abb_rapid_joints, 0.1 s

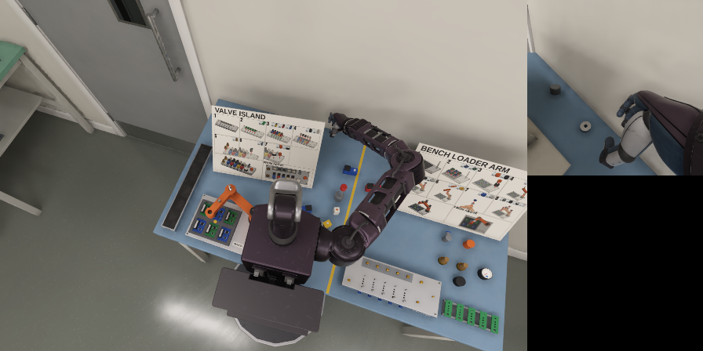R joints 91 34 -122 77 91 -14 40, 618 -86 917, -3 37 -93, 97 24 7, 23, tips 13 14 90, 14 64 91, 5 37 63, -8 34 56, -18 33 50. Torso joints 703. Base. Camera -147 -28 2076, 39 12 -91, 23 -97 -3
MoveAbsJ [90.5,33.5,-122.1,76.9,91.0,-13.7,40.0], vmax, fine, tool0;
g_MoveTo 23.3;
Set_thumb [13.3,14.4,90.3];
Set_index [13.7,63.9,90.9];
Set_middle [5.1,36.7,62.6];
Set_ring [-8.0,33.8,56.0];
Set_little [-17.8,32.8,50.1];
Set_torso [702.9];
Set_base [0.0,0.0,0.0];

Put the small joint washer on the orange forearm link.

MoveAbsJ [85.1,32.8,-119.1,73.4,89.3,-12.8,38.1], vmax, fine, tool0;
g_MoveTo 23.5;
Set_thumb [13.3,14.2,90.4];
Set_index [13.7,64.0,90.9];
Set_middle [5.1,36.6,61.9];
Set_ring [-8.1,33.8,56.1];
Set_little [-17.2,32.8,49.6];
Set_torso [701.4];
Set_base [-0.1,0.1,0.0];
